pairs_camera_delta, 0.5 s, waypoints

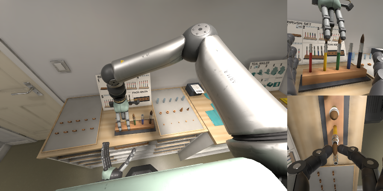R -117 118 581, 0 67 74, 15 73 -66, 6, tips 0 -13 145, 23 89 139, 0 11 147, -23 90 139. L -124 269 483, 19 -90 39, 98 15 -14, 126, tips 0 76 145, 23 -74 147, 0 -74 147, -23 -74 147. Base. Head -8 48. Camera 702, 0 -67 -74

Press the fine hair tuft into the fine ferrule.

R: position x=+0 y=+6 z=+6 grip=-6 thumb thumb_x=+0 thumb_y=+3 thumb_z=-1 index index_x=+0 index_y=+0 index_z=+0 middle middle_x=+0 middle_y=-6 middle_z=-2 ring ring_x=+0 ring_y=+0 ring_z=+0 | L: position x=+0 y=+0 z=+0 rotation rx=+0.0 ry=-0.1 rz=+0.1 thumb thumb_x=+0 thumb_y=+0 thumb_z=+0 index index_x=+0 index_y=-1 index_z=+0 middle middle_x=+0 middle_y=+0 middle_z=+0 ring ring_x=+0 ring_y=+0 ring_z=+0 | base forward=+0 left=+0 turn_left=+0.0
